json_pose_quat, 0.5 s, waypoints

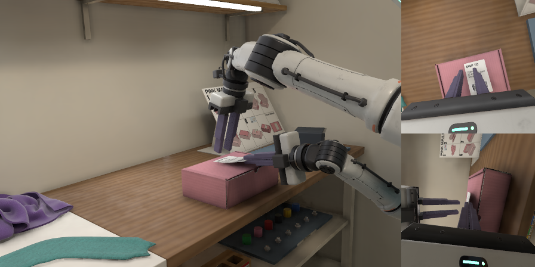R 563 -17 98, 97 -13 -20, -20 1 -98, 0. L 639 8 129, 28 -3 -96, -11 -99 0, 30. Base. Camera -17 806 380, 67 -72 -20, -74 -67 -4
{"right": {"position": [0.563, -0.017, 0.098], "rotation": [0.411, -0.513, 0.580, -0.480], "gripper": 0.000}, "left": {"position": [0.639, 0.008, 0.129], "rotation": [0.007, 0.988, -0.053, 0.143], "gripper": 0.030}, "base": [0.000, 0.000, 0.000]}

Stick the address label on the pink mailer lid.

{"right": {"position": [0.562, -0.017, 0.098]}, "left": {"position": [0.643, -0.013, 0.124], "rotation": [0.007, 0.988, -0.054, 0.145]}}
